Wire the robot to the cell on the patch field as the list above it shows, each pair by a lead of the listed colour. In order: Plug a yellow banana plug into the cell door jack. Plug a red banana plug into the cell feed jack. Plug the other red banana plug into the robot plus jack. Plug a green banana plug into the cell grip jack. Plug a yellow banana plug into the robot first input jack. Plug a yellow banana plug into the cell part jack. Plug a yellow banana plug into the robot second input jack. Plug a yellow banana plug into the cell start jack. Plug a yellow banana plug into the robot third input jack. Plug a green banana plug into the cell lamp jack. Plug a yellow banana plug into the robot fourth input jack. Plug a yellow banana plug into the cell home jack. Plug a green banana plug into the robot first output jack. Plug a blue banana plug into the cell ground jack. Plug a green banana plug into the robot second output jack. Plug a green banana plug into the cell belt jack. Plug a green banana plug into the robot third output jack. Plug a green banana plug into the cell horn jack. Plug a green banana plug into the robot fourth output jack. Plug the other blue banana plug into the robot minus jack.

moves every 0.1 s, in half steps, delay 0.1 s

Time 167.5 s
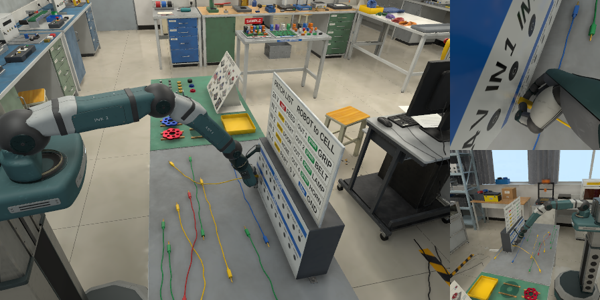C536 R534709487536556574517575436001t518536607i518559609m507545563e452597437

R514496502
R513496506
R513494508t503515491i504482487
R515492508
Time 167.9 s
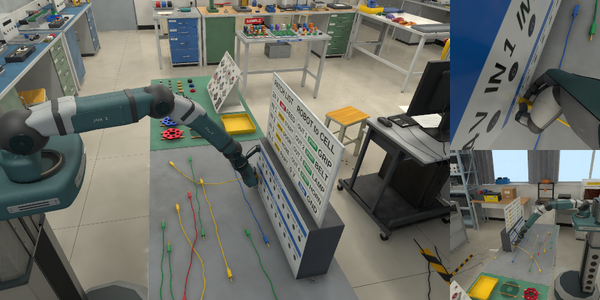C536 R534709487536556574517575436001t518536606i518559609m507545563e452598437

R515490506
R510492503t502516490i504482488
R506494503
R504494503
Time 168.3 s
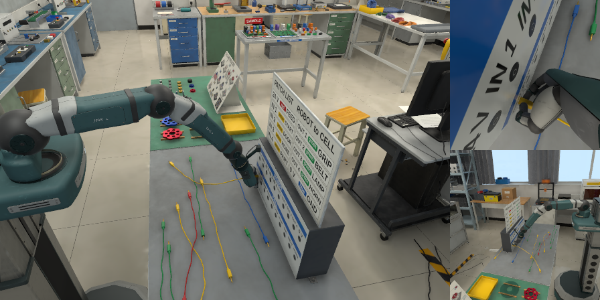C536 R534709487537556575517575436001t517536606i518559609m507545563e452598437

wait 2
Rt502512493i503486492
Rt501504498i501495498
Rt500499500i500501500
Rt500496502i500503500
Rt500494502i500505500
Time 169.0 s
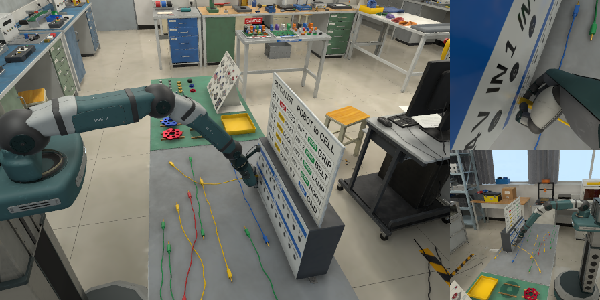C536 R535709487537555575517575436003t517535606i518562610m507545563e452597437

Rt500491500i499508498m500499505
Ri499508498m500500506
Rm500500506
Ri500501500m500500506
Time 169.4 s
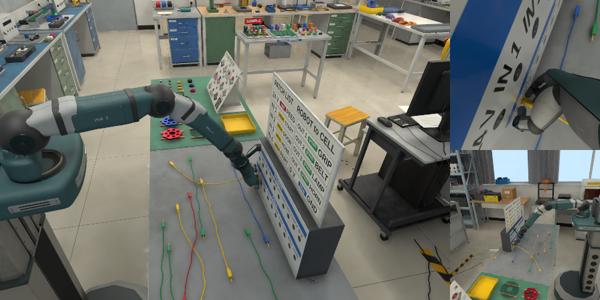C536 R535709487537555575518575436016t517527607i517570607m507545568e452597438

Ri500498500m500499505
R496498497m500499504
R485486492503500496500
R470470483503498494500i500499500
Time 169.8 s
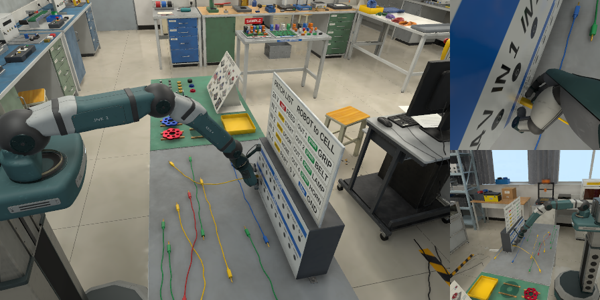C536 R534708486537555575518575436015t517526606i517568608m507544574e452595437

R451458479501494492500
R437454477497486490500
R421454476494476487500
R406452476488470486500
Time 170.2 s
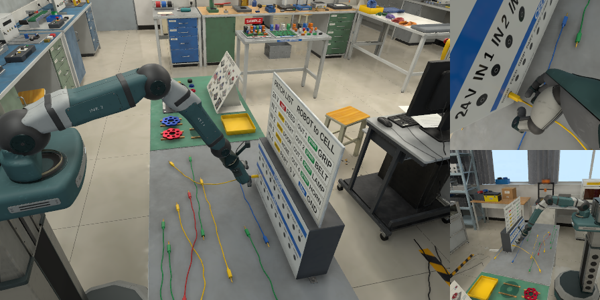C536 R521699482534553577530572437014t517526606i517568608m507544574e449578436

R396454477486466488500
R394458476484464486500
R397474473482460483500
R402492467481458479500
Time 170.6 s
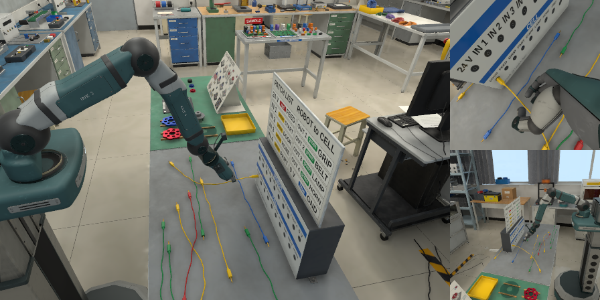C536 R500691476521559578552561441014t517526606i517568608m507544574e443563435

R410516463479456475500
R421536460480456473500
R429552459478458472500
R433558458478460472500
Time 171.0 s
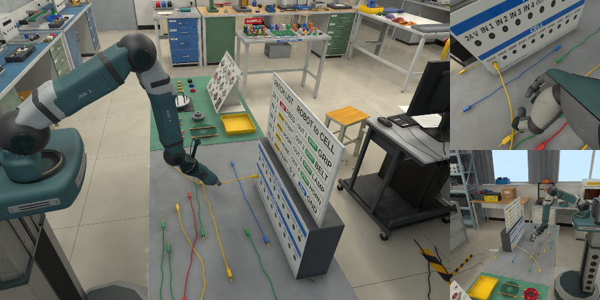C536 R483697467509567573578541453014t517526606i517568608m507544574e444565435

R435558458476462470500
R437556460476462470500
R437556458476464470500
R441552459476466472500
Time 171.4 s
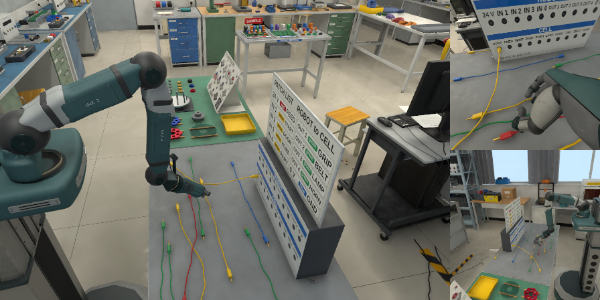C536 R470709458506578562595516472014t517526606i517568608m507544574e449578436

R450542466479472477500
R465530477485480482500
R482516487
R493506495
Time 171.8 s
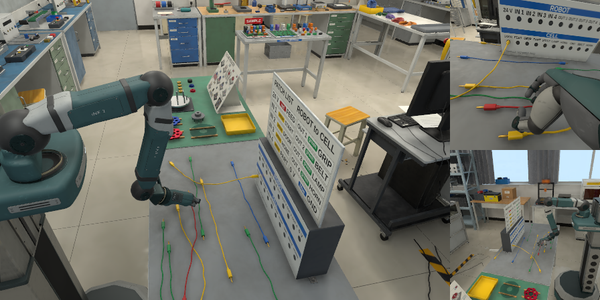C536 R463716452508584554599500485014t517526606i517568608m507544574e452589436

R500500500500500500500
hold
R501500504500498500500
R503506521498494500500t500503499i500497499
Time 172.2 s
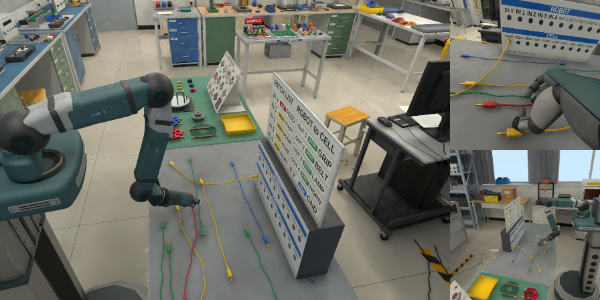C536 R463716452508584554599500485014t517526606i517568608m507544574e451589437

R504514539496488501500t500501500i500499500
R504520553494484501500t500503499i500497499m500500499
R502522557494482501500t500499500i500500501m500500501
R500522553494484499500t500502499i500498499m500500499
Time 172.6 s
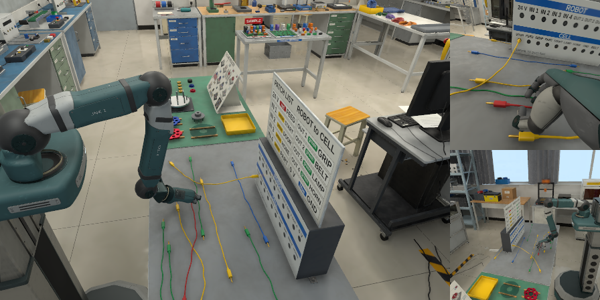C536 R463720462502586551600500495011t517528606i518565607m507544573e448590442

R501520547496486499500t500499501i500501501m500500501
R503522537498490500500t500501500i500498499m500500499
R502524529498494500500t500500501i500500501m500500501
R501522522500496500500
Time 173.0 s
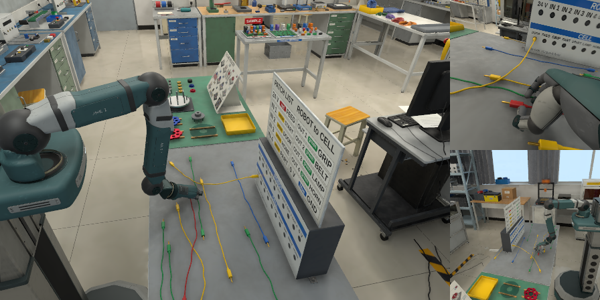C536 R464724469498587550600500503010t517529606i518565607m507543573e446593447

R501518520500496500500
R500512512
hold
Rt500499500
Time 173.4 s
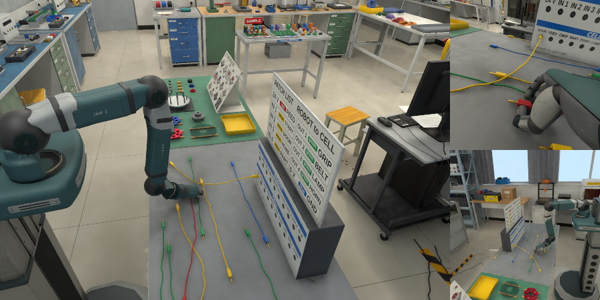C536 R464727472498587550600500505010t517529606i518565608m507543574e445595448

Ri500501500
Rt500504500i500495500
hold
hold
R498502500t500503500i501495500
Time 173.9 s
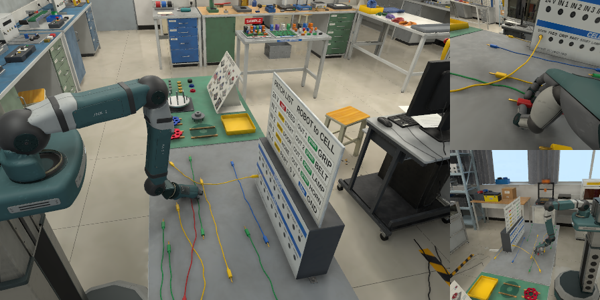C536 R464727472498587550600500505005t518532606i518561608m507543574e445595448

Ri501495500
Rt500502500
R500504500502502500500t500500499i500498499
R498506500514512500500t501505498i501494497m500500498
